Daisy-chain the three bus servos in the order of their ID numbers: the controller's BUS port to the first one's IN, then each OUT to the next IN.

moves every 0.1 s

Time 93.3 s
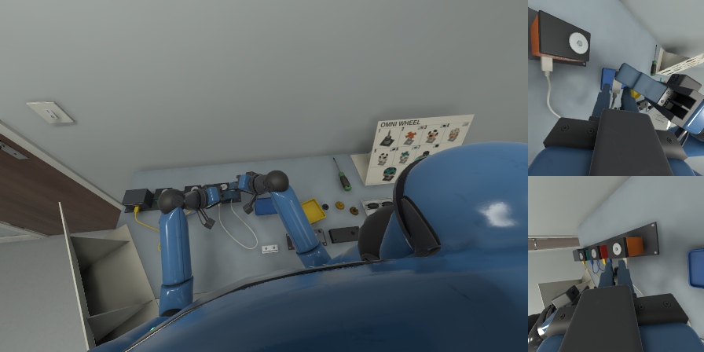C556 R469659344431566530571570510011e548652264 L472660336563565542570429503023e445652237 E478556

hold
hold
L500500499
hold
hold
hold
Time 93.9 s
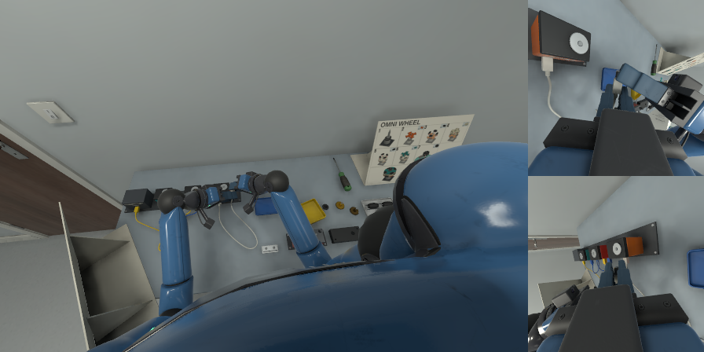C556 R469659344431566530571570510011e548652264 L472661336563565542571429503014e445652237 E478556

R500500500500500501512
hold
L500499500500500499500
L500499500
L500500500
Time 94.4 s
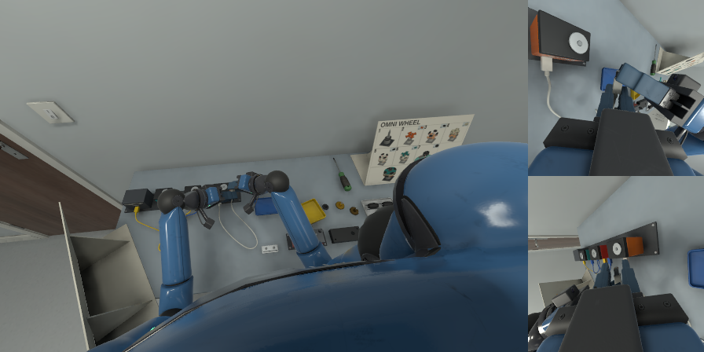C556 R469659344431565530571570510023e548652264 L472660336564564542570429503014e445652237 E478556

hold
R504496498
R511488494
R517484492500500499500 L494502498499499505500
R519483492500500497500 L482506495497498513500
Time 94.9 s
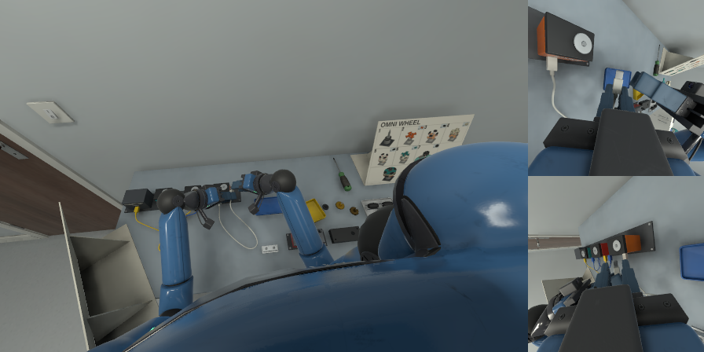C556 R475654342431566531571569510023e549652262 L470661335560568542574433504014e445652237 E478556

R521486493498500492500 L468510491495498522500
R524490495495501484500 L454513488494497530500
R526494499495502480500 L444515486494497533500
R526499503495502480500 L438516486494497531500
R527504506497502486500 L436515486495498525500
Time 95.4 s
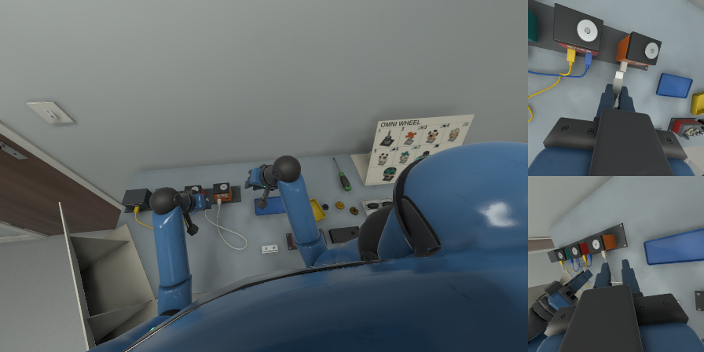C556 R489650341454585527589546504023e544652271 L442669327514593535597481513014e445652237 E478556

R528508509500501495500 L437514488497499519500
R523508507502500501500 L439515490498499514500
R511504503 L441517493499500509500
L446520498500501506500
L454524503501501503500
